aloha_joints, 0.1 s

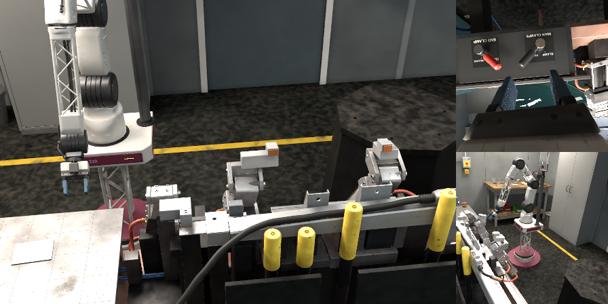R joints 6 -10 45 127 -12 -35 0, 579 -40 813, 79 3 -61, -8 100 -6, 60. Camera 2111 383 2010, -82 7 -57, 10 99 -2
[0.110, -0.178, 0.781, 2.222, -0.202, -0.604, 0.004, 0.64]

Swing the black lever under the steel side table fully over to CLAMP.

[0.127, -0.136, 0.807, 2.189, -0.169, -0.632, 0.045, 0.64]
